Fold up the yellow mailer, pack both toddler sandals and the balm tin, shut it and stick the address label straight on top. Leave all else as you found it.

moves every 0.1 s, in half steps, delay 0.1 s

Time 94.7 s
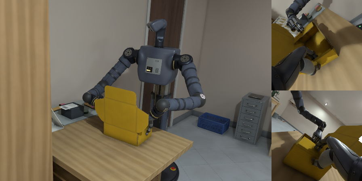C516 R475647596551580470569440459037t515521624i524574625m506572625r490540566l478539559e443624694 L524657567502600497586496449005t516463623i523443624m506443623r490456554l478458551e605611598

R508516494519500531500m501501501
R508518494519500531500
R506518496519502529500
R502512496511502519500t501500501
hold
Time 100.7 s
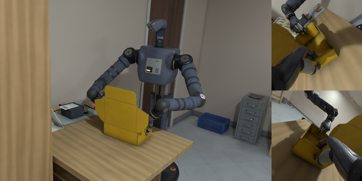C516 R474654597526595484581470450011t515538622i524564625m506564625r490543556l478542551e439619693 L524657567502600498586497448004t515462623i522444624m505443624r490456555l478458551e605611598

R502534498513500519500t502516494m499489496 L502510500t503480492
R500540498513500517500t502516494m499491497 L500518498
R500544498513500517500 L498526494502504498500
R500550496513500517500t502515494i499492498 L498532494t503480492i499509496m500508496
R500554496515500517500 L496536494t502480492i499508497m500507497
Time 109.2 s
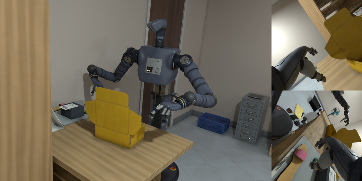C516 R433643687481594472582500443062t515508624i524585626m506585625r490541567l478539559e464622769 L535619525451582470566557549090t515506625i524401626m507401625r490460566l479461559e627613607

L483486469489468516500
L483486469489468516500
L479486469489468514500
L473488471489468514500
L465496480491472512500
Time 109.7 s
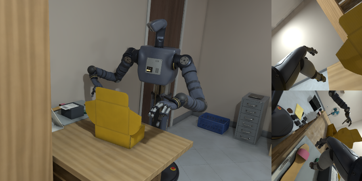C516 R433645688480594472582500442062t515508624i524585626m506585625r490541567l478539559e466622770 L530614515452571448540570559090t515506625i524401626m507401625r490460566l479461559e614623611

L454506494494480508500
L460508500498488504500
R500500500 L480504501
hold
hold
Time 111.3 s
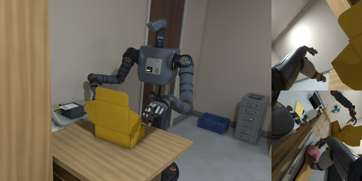C516 R433661688480594473580500440062t515508624i524585626m506585625r490541567l478539559e473625770 L521614513456567440529574561090t515506625i524401626m507401625r490460566l479461559e593631617

hold
R498498500
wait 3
Rt500506500i500495500m500495500
hold
hold
Rt500504500i500495500m500496500
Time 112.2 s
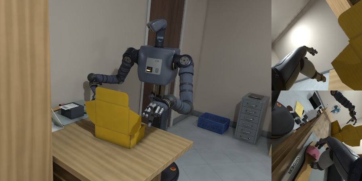C516 R432661688480594473580500440057t515511624i523583626m506583625r490541567l478539559e473625770 L521614513456567440529574561090t515506625i524401626m507401625r490460566l479461559e593631617

Rt500504500i500495500m500496500
Rt500504500i500495500m500496500
Rt500504500i500495500m500496500
Rt500504500i500494500m500496500
Rt500504500i500494500m500496500
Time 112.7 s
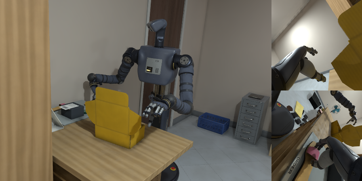C516 R432660688480594473580500440042t515518624i523575626m506576625r490541567l478539559e473625770 L521614513456567440529574561090t515506625i524401626m507401625r490460566l479461559e593631617

Rt500504500i500494500m500496500
Rt500504500i500494500m500496501
Rt500504500i500494500m500496500
Rt500501500i500499500m501500500
Rt500507499i500497499m500497499r500500499
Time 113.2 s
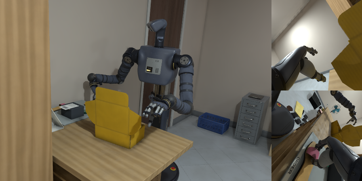C516 R433661688480594473580500440031t515522625i524566626m506570626r490541567l478539559e473625770 L521614513456567440529574561090t515506625i524401626m507401625r490460566l479461559e593631617

Rt501515497i499494498m500494498r500500497l501500497
Rt501521495i499490497m499491497
Rt501519495r500500497
Rt501519495i499490498m500489497r500500497l501501498
Ri499490498m500489497l501501498
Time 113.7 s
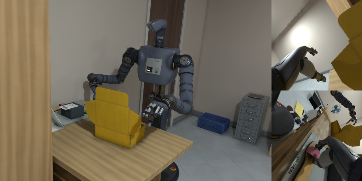C516 R432661688480594473580500440025t516526624i524564625m506569625r490540564l479539557e473625770 L521614513456567440529574561090t515506625i524401626m507401625r490460566l479461559e593631617

Rr500500497l500500498
Rr500500497l500500498
hold
R500498500r500501497l500501498
R502492502
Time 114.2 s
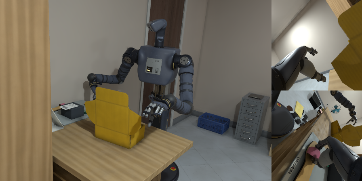C516 R432661688480594473580500440023t515527624i524563625m507567625r490540560l479540553e473625770 L521614513456567440529574561090t515506625i524401626m507401625r490460566l479461559e593631617

R502474500
R502452498m499492497r500501498l500501499
R500428498
R500408498
R503404488
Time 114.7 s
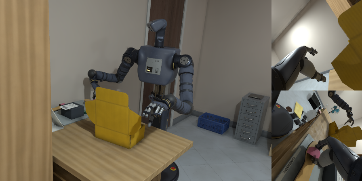C516 R433650688480594473580500440023t515527624i524563625m506567625r490542557l478542551e469623770 L521614513456567440529574561090t515506625i524401626m507401625r490460566l479461559e593631617

R507408470e445488480
R516432445e437492467
R530468417500498500500
R536490403500496500500
R538496404
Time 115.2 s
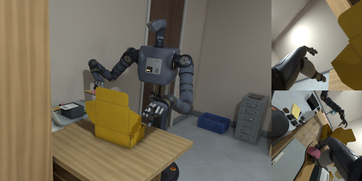C516 R437630676480594473580500440023t515527624i524563625m506567625r490542556l478542551e453619764 L521614513456567440529574561090t515506625i524401626m507401625r490460566l479461559e593631617

R538498406498498500500
R536498405498496500500e451504424
R536500403498496500500e460512410
R536502397498496500500e472518399
R537502395e485522389
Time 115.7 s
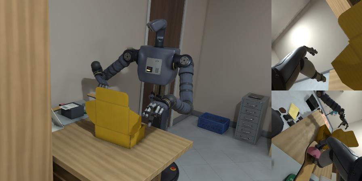C516 R447630650480594473582501443023t515527624i524563625m506567625r490542556l478542551e438618744 L521614513456567440529574561090t515506625i524401626m507401625r490460566l479461559e593631617

R538500398498496500500e497522388
R542498398
R543498396496496500500
R540500398
R538502402498496500500
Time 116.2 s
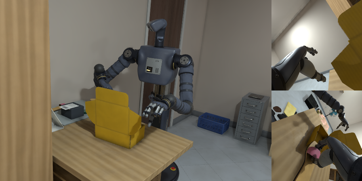C516 R458630622481594472584500445023t515527624i524563625m506567625r490542556l478542551e437623712 L521614513456567440529574561090t515506625i524401626m507401625r490460566l479461559e593631617

R544502404
R552504400498496500500
R554506400498494500500e544496404
R552506402
R550506404498496500500
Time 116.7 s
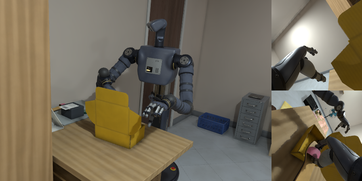C516 R469630597483594472585500448023t515527624i524563625m506567625r490542556l478542551e446622686 L521614513456567440529574561090t515506625i524401626m507401625r490460566l479461559e593631617

R548506404498496500500e531466421
R550506402498496502500e527456423
R550508402498496502500
R546512414498496500500
R539518434498496500500
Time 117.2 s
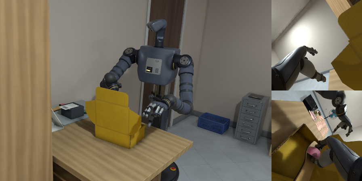C516 R484632568483594471587501451023t515527624i524562625m506567625r490542556l478542551e456613664 L521614513456567440529574561090t515506625i524401626m507401625r490460566l479461559e593631617

R526518459
R513510485
hold
hold
R502500500
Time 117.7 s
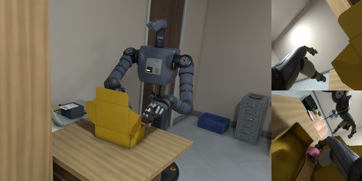C516 R490636558484594471588500452023t515527624i524562625m506567625r490542556l478542551e463609657 L521614513456567440529574561090t515506625i524401626m507401625r490460566l479461559e593631617

hold
hold
R502500500
hold
hold
R500524500t502518494r500501499
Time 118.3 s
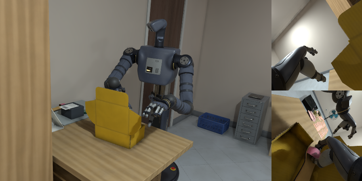C516 R490636558484594470588500452023t515527624i524562625m506567625r490542556l478542551e463609657 L521614513456567440529574561090t515506625i524401626m507401625r490460566l479461559e593631617

R500552502
R498568502
R496572500
R498572500500502500500
R500566500
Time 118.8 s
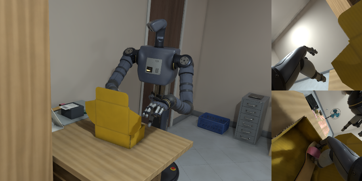C516 R489652558484594471588500452022t516528623i524562625m506566625r490543556l478542551e465613659 L521614513456567440529574561090t515506625i524401626m507401625r490460566l479461559e593631617

R500550500
R500532500
R500516502
hold
R500498500
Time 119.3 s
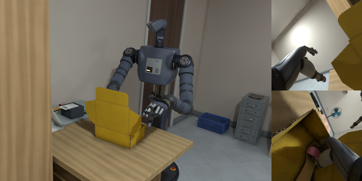C516 R489662558484594471587500451022t516528623i524562625m506566625r490543556l478542551e468616660 L521614513456567440529574561090t515506625i524401626m507401625r490460566l479461559e593631617

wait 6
Rt500509498i499496499m500496499
Rt500499500i500499500m500499500
Rt500499500i500501500m500502500
Rt500498500i500503500m500503500
Rt500498500i500505500m500504500
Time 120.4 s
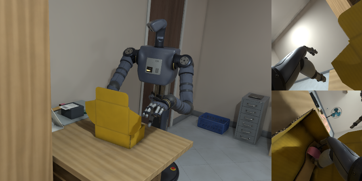C516 R489662558484594471587500451025t516524624i524563625m506567625r490543556l478542551e468616660 L521614513456567440529574561090t515506625i524401626m507401625r490460566l479461559e593631617

Rt500493500i500513500m500508500r500499502l500499501
Rt500484500i500523500m500516500r500498506l500500503
Ri500519500m500518500r500499504l500499503
Rt500491500i500510500m500510500r500499503l501497504
Ri500501500m500502500r500499505l501498505
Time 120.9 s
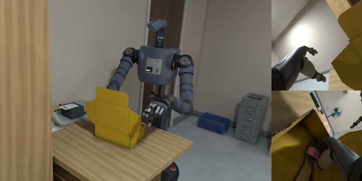C516 R489662558484594471587500451052t515514624i524581625m506580625r490541559l478541553e468616660 L521614513456567440529574561090t515506625i524401626m507401625r490460566l479461559e593631617

hold
Rr500500504
Rl500500502
hold
R500496502
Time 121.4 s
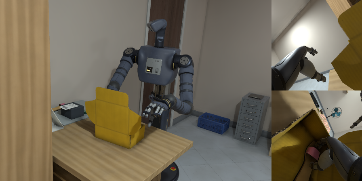C516 R489662558484594471587500451062t515508624i524586625m506586625r490540565l479539559e468616660 L521614513456567440529574561090t515506625i524401626m507401625r490460566l479461559e593631617

R500492502
R500476502
R500450500
R496428506500502500500
R489412516500506500500
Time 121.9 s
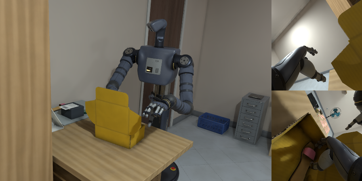C516 R489654559484594470587500451062t515508624i524586625m506586625r490540566l478539560e466615660 L521614513456567440529574561090t515506625i524401626m507401625r490460566l479461559e593631617

R473420533500514498500
R448444556502522494500
R429470571502528492500e437518567
R423488577502532492500
R421496579502534492500
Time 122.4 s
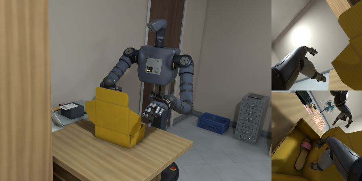C516 R479638570482595473578497438062t515508624i524586625m506586625r490540566l478539560e454617669 L521614513456567440529574561090t515506625i524401626m507401625r490460566l479461559e593631617

R421496579502534492500
R423494577502534492500
R423496577502534492500
R423500577502534492500
R425504577502532494500
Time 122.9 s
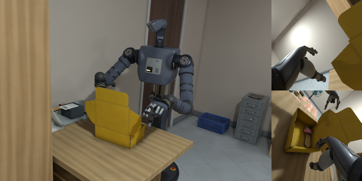C516 R454636594482597481550493414062t515508624i524586625m506586625r490540566l478539560e442622692 L521614513456567440529574561090t515506625i524401626m507401625r490460566l479461559e593631617

R427504577502532494500
R427500579502534492500
R427498579502534492500
R427498575502534492500e491494572
R423500575502534494500e495492568
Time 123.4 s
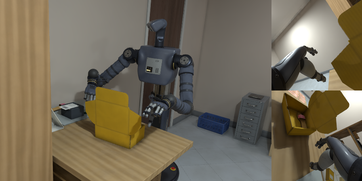C516 R433637616484598488520491402062t515508624i524586625m506586625r490540566l478539560e436622716 L521614513456567440529574561090t515506625i524401626m507401625r490460566l479461559e593631617

R421502577502532494500e495486570
R421500577502532492500e497484568
R421498575502534492500
R423498575502534494500
R429498575502534494500
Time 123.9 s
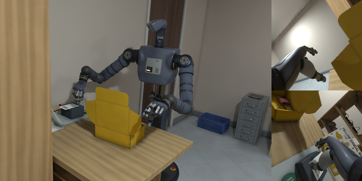C516 R411637637489599494487492401062t515508624i524586625m506586625r490540566l478539560e435618735 L521614513456567440529574561090t515506625i524401626m507401625r490460566l479461559e593631617

R429500575502534492500
R425504575502532492500
R423508575502532494500
R425508577502534494500e511498524
R425506579504534492500e509498518
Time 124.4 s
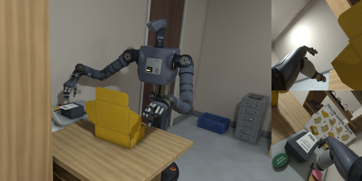C516 R392637656494600497459495409062t515508624i524586625m506586625r490540566l478539560e436615748 L521614513456567440529574561090t515506625i524401626m507401625r490460566l479461559e593631617

R427510575502532492500
R435520563502528496500
R454536548502520496500
R475532529502512498500
R491516512
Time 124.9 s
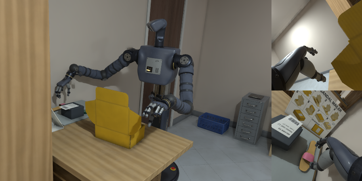C516 R373644675501600500435500424062t515508624i524586625m506586625r490540566l478539560e439615751 L521614513456567440529574561090t515506625i524401626m507401625r490460566l479461559e593631617

hold
hold
hold
R498520502
R496542504
